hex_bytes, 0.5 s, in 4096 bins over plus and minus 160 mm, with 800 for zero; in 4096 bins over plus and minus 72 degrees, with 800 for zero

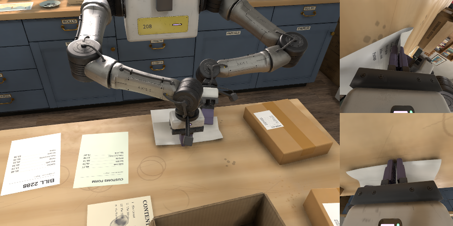R 57 628 641, 0 100 1, -98 0 -17, 8. L 132 618 718, -3 63 -78, 10 -77 -63, 2. Base. Camera 1503, 1 63 78, 100 -1 0

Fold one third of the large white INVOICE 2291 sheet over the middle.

800645766800800800E80800800800800800800FFF800800800
